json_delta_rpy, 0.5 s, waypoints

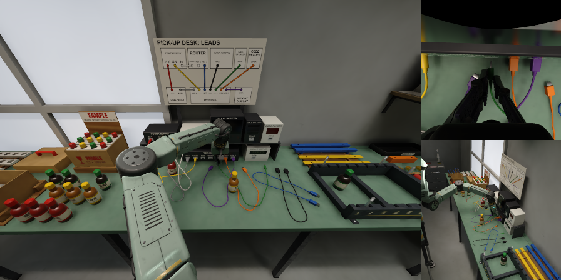R 845 -46 46, 22 1 -98, 4 -100 0, 11. Base. Head 0 33. Camera 245 0 579, 84 0 -54, 0 -100 0

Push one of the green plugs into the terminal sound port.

{"arm": {"position": {"x": 10.4, "y": 0.3, "z": -2.3}, "rotation": {"roll": 0.0, "pitch": -0.2, "yaw": -0.6}, "grip": 0.00}, "base": {"forward": 0.1, "left": 0.0, "turn_left": 0.0}}
